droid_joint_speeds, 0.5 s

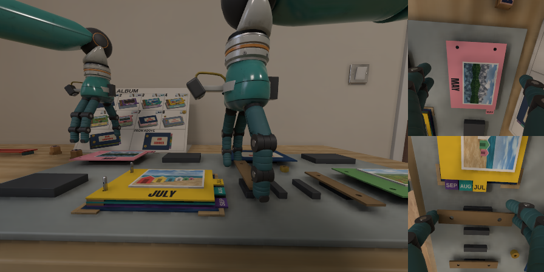R joints 121 54 -78 119 99 -86 87, 406 -53 48, 2 0 -100, 100 10 2, 100, tips 0 -62 146, 12 50 148, -12 60 146. L joints 114 72 -75 82 99 -95 -143, 584 294 84, 0 1 -100, 100 1 0, 126, tips 0 73 145, 12 -71 147, -12 -71 147. Torso joints 381. Base. Head 1 6. Camera 187 2 118, 99 2 -10, 2 -100 0

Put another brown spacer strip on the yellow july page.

[0.22, -0.58, 0.01, -0.53, 0.10, -0.06, 0.10, 0.32, 0.000, 0.000, 0.000, 0.000, 0.000, 0.000, 0.000, 0.000, 0.000, 0.00, 0.00, 0.00, 0.00, 0.00, 0.00, 0.00, 0.00, 0.000, 0.000, 0.000, 0.000, 0.000, 0.000, 0.000, 0.000, 0.000, 0.000, 0.000, 0.000, 0.000, 0.00, 0.00]
